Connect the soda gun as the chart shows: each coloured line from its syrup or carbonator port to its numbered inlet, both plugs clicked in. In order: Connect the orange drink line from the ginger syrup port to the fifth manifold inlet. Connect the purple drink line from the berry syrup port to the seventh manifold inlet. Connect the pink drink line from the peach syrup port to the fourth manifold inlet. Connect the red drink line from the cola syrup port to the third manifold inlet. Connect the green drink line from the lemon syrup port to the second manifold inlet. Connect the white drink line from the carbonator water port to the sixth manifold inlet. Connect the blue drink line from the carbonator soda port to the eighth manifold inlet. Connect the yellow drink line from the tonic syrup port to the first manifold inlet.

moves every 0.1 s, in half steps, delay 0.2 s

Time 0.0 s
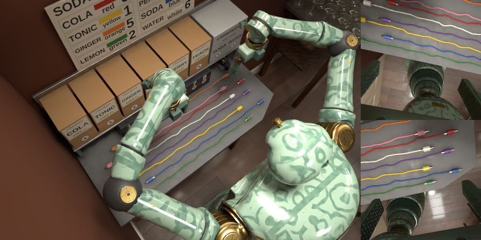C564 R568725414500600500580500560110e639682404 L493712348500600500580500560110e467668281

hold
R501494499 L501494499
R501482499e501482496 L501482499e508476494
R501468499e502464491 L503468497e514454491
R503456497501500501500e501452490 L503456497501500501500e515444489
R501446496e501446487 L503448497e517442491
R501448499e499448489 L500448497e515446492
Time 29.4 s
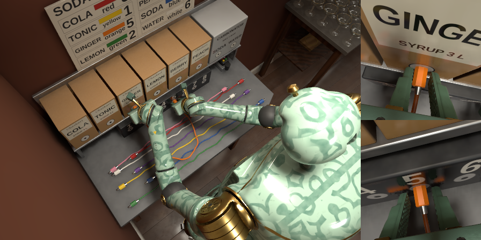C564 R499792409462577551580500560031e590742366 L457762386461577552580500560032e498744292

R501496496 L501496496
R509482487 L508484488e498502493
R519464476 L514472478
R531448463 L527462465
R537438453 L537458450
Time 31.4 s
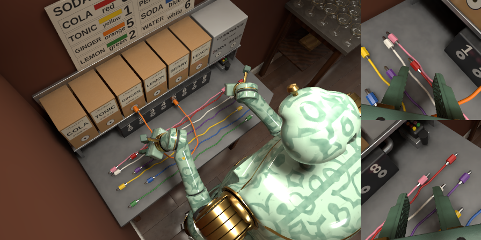C564 R565763416499577564600501501033e618754345 L465765342437576514521500598038e525754275

R567544528499540499500e507500495 L493544466500466500500e505500494
R554552524500540500500 L497552473500468500500e503500500
R542562519501538499500 L499558477500468500500e497500503
R525570512501536499500 L498562485500468500500e493498510
R512572505500534500500 L497564492500470500500e494498519
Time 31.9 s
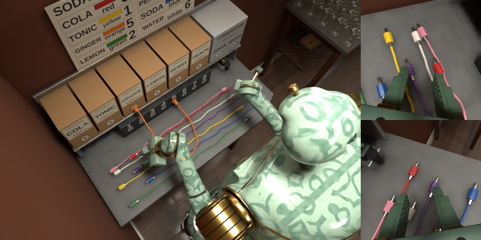C564 R581774423519577561595500469033e621755343 L464776334436577496493500600034e527754273

R506560503500528500500 L498552496500478500500e491498516
R503544503500520500500 L499536499500484500500e492498512
R503522500 L501518499
hold
hold
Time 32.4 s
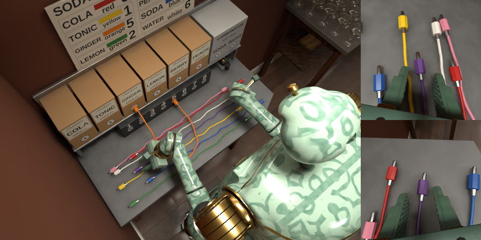C564 R585792425537576553582500443033e616754344 L463792332439576479468500595034e525754276

hold
R503512508 L490508496500494500500
R509524517 L481518494499488499503
R514530518 L477530495499486499500
R512534516 L476536494500486500497
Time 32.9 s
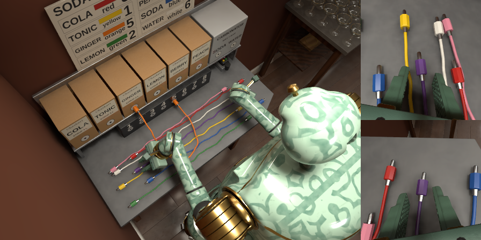C564 R586794426537576553582500443033e616754345 L462793331439576478465500594034e525754277

R509532511 L481532494
R507524507 L491526495501496499500
R504514501 L497514497
R503504500
L500502500
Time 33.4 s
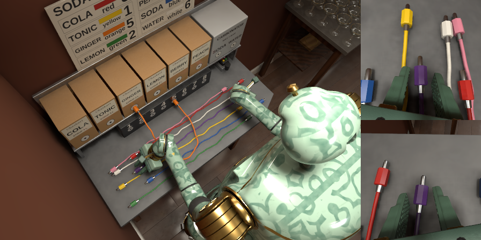C564 R589801430537576553582500443033e618754349 L457801330442577472457501590032e521753281

R500498500499500501466 L500502500500502500468
hold
R499500499500500500500
R500500500
hold
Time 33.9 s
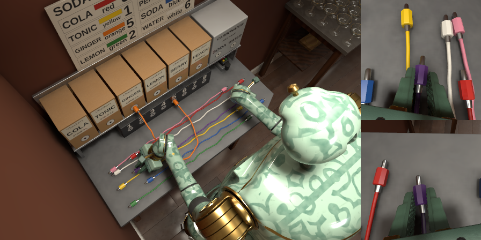C564 R589802430536577553582500443017e618754349 L457801330442576473458501591018e521753281

hold
hold
R500478497 L501482501
R502456489 L507462498e510502495
R519448464500496500500e525504463 L524450476500504500500e526506472
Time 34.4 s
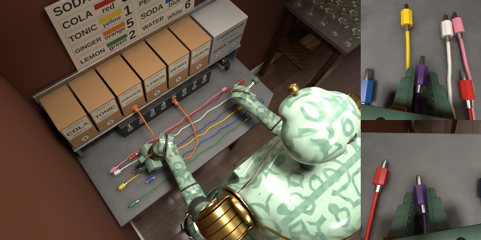C564 R589801430536577553582500443018e618754349 L457801330442577473458501591018e521753280

R541450440501490499500e552506442 L541450451500508500500e537510442
R554456422501488499500e570502426 L556456435499512501500e544508421
R560462416501488499500e577494421 L562466429499512501500e548504411
R551456420499484499500e580484427 L560464430499516501500
R538444432499476499500e575480441 L556454438499520501500
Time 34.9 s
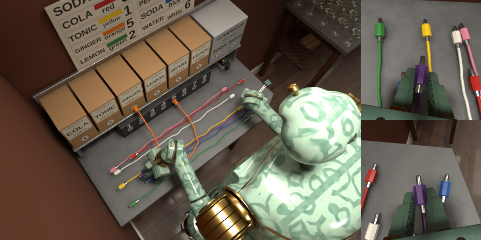C564 R597788416532577556586501450018e628755336 L467789320440577478465500594018e529755269

R502430464500470497500e541488475 L537436471499526499500
R466424496501466499500e502502513 L515424508499532499500
R437438513500464500500e482508532 L502430542497534500500
R425458511499464499500e479508538 L502444564499534501500
R425474505500462500500e485506540 L508456572500534500500
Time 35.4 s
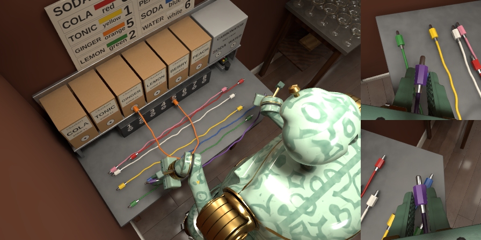C564 R598771405517577562596500473018e641752326 L477773313437577493488500599018e535754252

R424484501500460500500e491504540 L515464573500536500500
R421490498499460501500e491504540 L519472574500536500500
R419494497499462501500e488502540 L521478575500536500500
R419498497501462501500e488500543 L522482577503536500500
R418500496501462501500e488498546 L525480577503536500500
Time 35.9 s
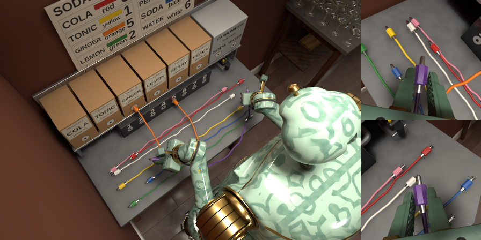C564 R577766406495577564600499509018e637754337 L480763332437577512521501598018e529755262

R416506497499462501500 L527482578500536500500
R414514500499460501500 L527482578500536500500
R410530504499462501500 L524482581501536499500
R408544509499466501500 L524482584501536499500
R416560518499472501500 L521486584501536499500e460488547
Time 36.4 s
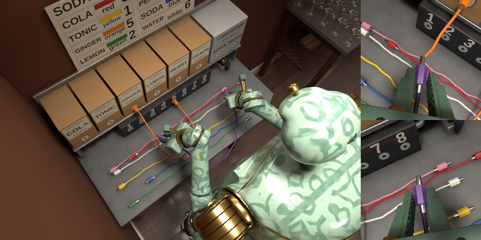C564 R554768406473577558590499543018e632753349 L487758353445577533552501586018e522754273

R428572526499480501500 L520488585501536499500e454484548
R441574535499488501500 L514496586501532499500e457480547
R451568539500492503500 L508504583501526499500e461478546
R465554536 L505508566501518499500e466480534
R479538529 L501510547501512499500e476486524
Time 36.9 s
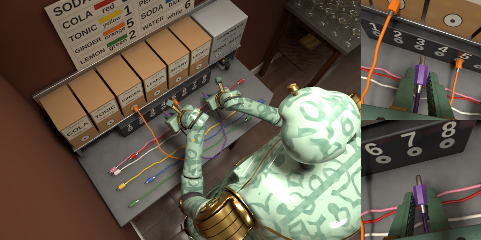C564 R534785413463577552581499559018e624751362 L492756376457577548575501566018e513751286

R490518518 L500506524
L500502506
hold
R501500499
hold
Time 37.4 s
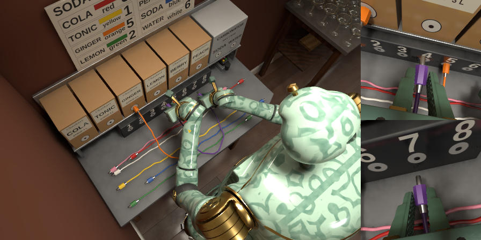C564 R530792418461576551580500560018e619749367 L492757385462577551580500560018e508747292

hold
R495496512499498499500
R490494523499494499500
R487494529
R487496526
R487496520
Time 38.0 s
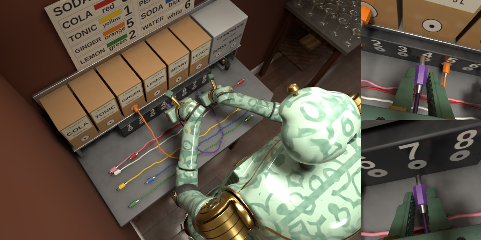C564 R528792422461577550578500562018e618748369 L492757385461577551580500560018e508747292

R487496518
R485498516
R485498519501500501500
R485498519
R483498522
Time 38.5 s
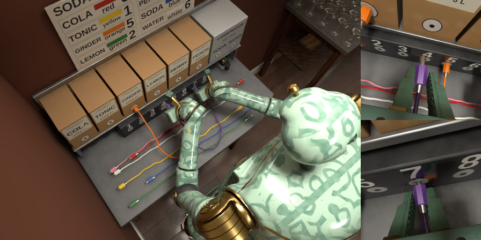C564 R525792427461577550578500562018e614746372 L492757385461577551580500560018e508747292

R487500518
R489498515
R497500506e509498505
R503498497
R504498496
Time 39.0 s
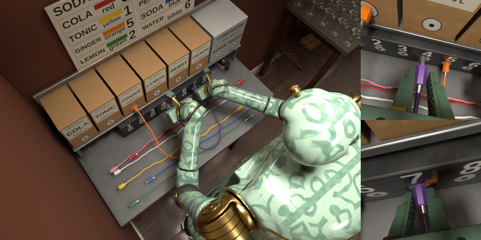C564 R524792428461578549578500562018e611745373 L493757385461577551580500560018e508747292

R504498496
hold
hold
R500500500
R497500503500500500514
R497500503500500500512
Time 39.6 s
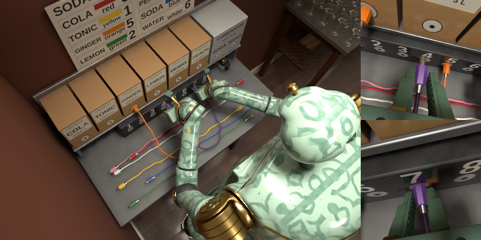C564 R524792428460577550578500562018e613745374 L492758385462577551580500560018e508747292

hold
hold
R501496496
R509482487
R517466478
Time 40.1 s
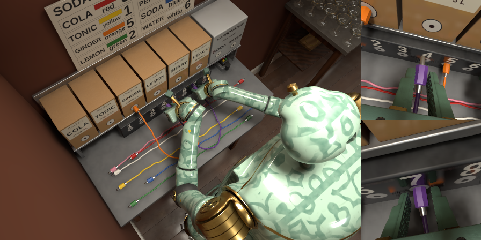C564 R524792428460577550578500562030e613745374 L492758385462577551580500560018e508747292

R527450465
R537440456 L503500503
R547434457501502499500 L513504515501500499500
R555434466501506499505 L526508531504500496500
R570442485500518500500e536510478 L535510551508500491500
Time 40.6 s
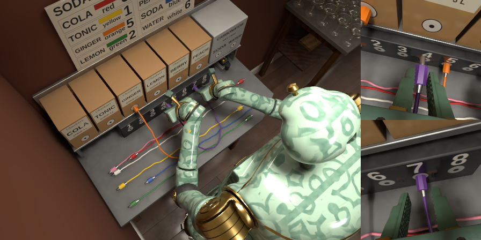C564 R529782421460577550578500562030e620747370 L492758385462577551580500560018e508747292

R585452504499528499500 L541512562509502490500
R593462525499532499500 L547510564511502488500
R597470539500536500500 L548510560509500490500e510482536
R594476542501538499500 L544510556508500488500
R588478542501536499500 L538510551507502490500
